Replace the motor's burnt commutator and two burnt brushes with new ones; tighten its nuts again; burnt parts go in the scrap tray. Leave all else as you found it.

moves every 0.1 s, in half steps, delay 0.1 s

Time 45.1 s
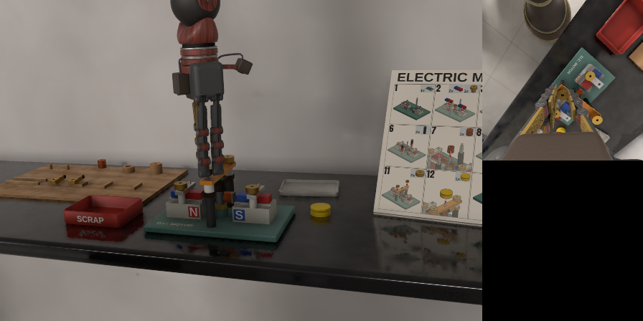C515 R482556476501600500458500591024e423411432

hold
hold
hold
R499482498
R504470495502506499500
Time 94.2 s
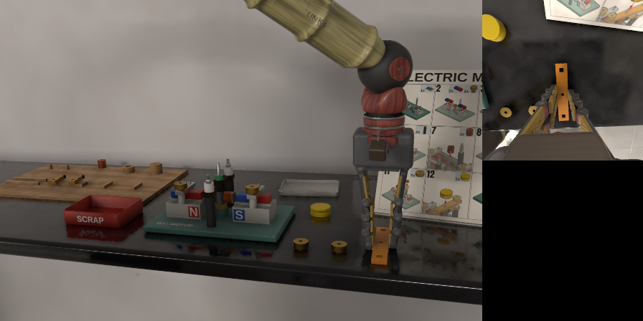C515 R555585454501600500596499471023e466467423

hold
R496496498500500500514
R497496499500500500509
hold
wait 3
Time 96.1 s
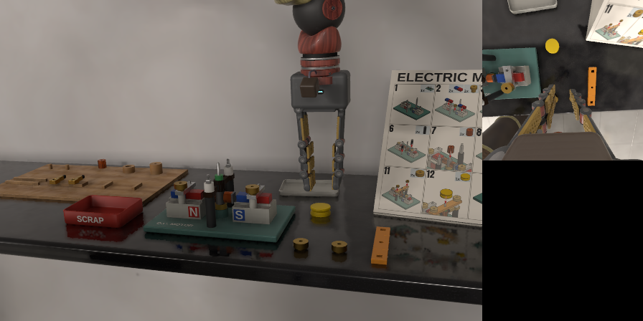C515 R530561467502600501596498471032e451435428

R400468547
R400470547
R400470547
R404470547
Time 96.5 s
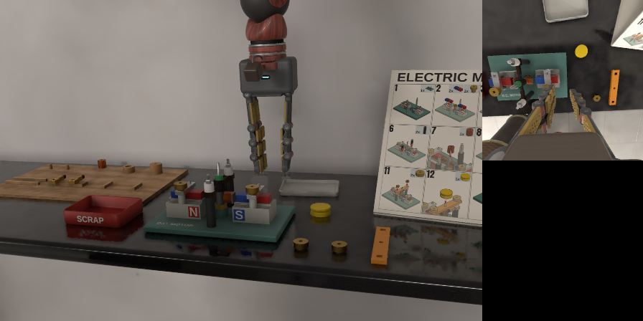C515 R509556478502600501596498471032e438423432

R408472545
R418480539
R433488532
R454498520
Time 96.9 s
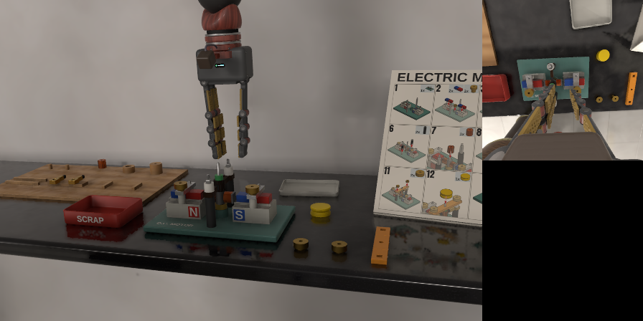C515 R491551487502600501596498471032e427415436

R474504511
R488504503
hold
hold
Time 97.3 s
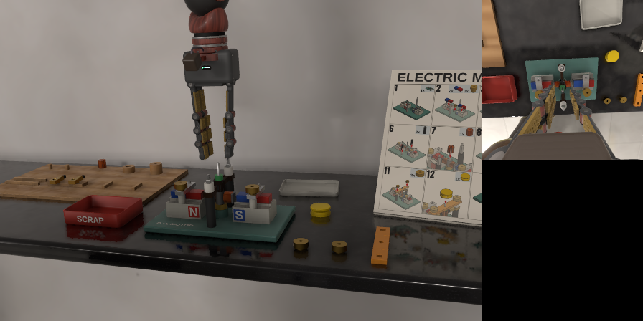C515 R486552489501600501596499471032e424414438

R499494498500500500500
hold
R497498499
R496508498
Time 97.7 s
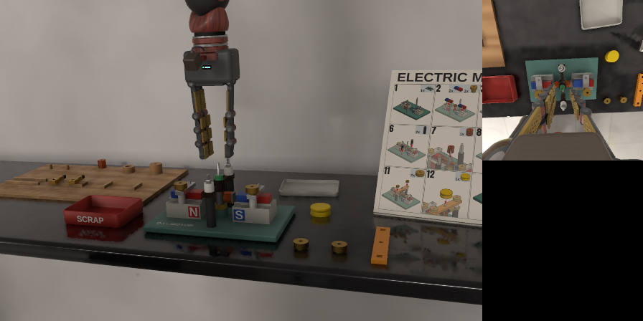C515 R486552489501600501596499471032e424414438

R496522498
R498534497
R499540498
R498534497
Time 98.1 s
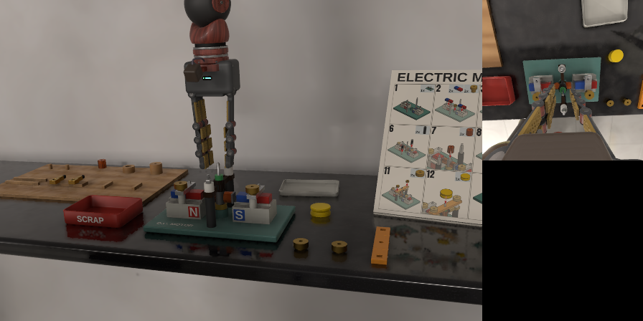C515 R486558489501600500596500471032e426417439

R496522498
R496510498
hold
hold
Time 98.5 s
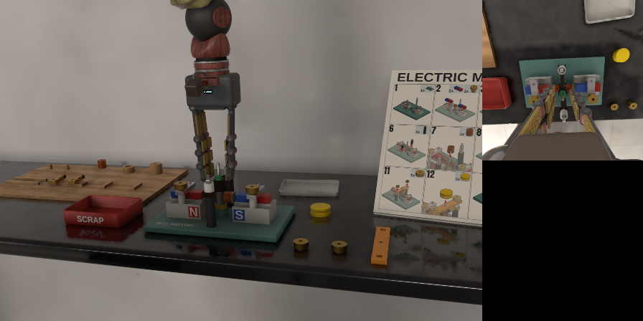C515 R486563489501600501596500471032e428420441

R499496498500500500478
hold
hold
hold
hold
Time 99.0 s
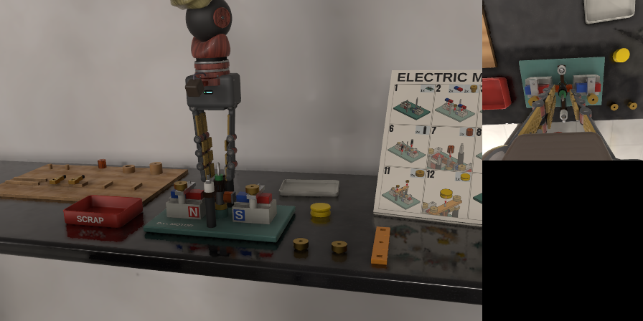C515 R486563490501600500596500471030e428420441

hold
hold
hold
R496494498
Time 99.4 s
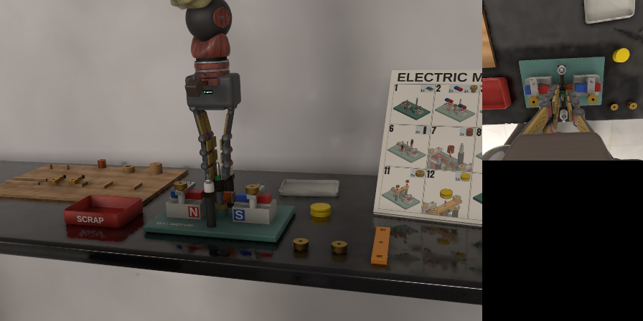C515 R486563489501600500596500471014e428420441

R496482498
R498464497
R499448498
R498440497
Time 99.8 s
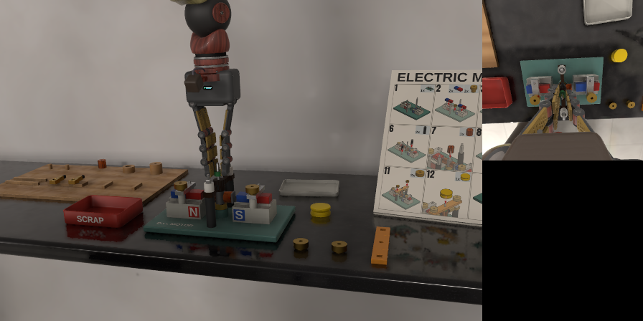C515 R486560489501600501596499471014e427418440

R506430494
R518424487
R545438474
R569466460
